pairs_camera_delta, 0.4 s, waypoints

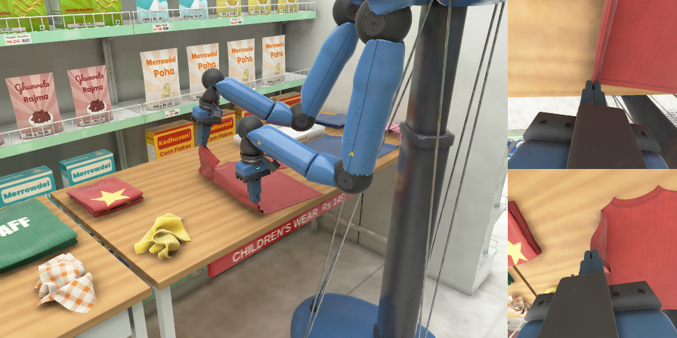R -180 -99 1485, -21 88 44, 82 -9 57, 2. L 3 87 1283, 6 90 43, 82 -28 49, 3. Base. Camera 1454, -1 -92 -40

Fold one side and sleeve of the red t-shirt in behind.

R: position x=+8 y=+4 z=+7 rotation rx=-1.4 ry=-0.4 rz=+1.1 grip=+1 | L: position x=+4 y=+0 z=+3 rotation rx=-0.8 ry=-0.5 rz=+1.2 grip=-3 | base forward=+0 left=+0 turn_left=+0.0
